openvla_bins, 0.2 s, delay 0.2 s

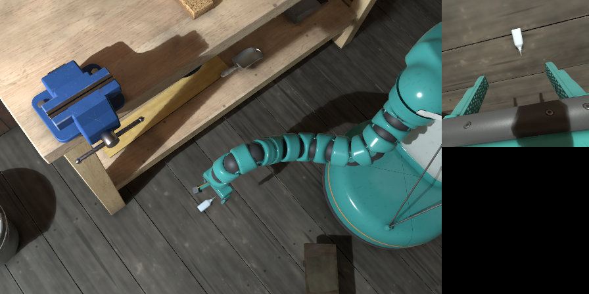R -21 163 1555, -11 37 92, -63 -74 22, 91. Camera 1732, 8 -36 -93

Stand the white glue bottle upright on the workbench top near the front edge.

124 134 151 122 122 130 181
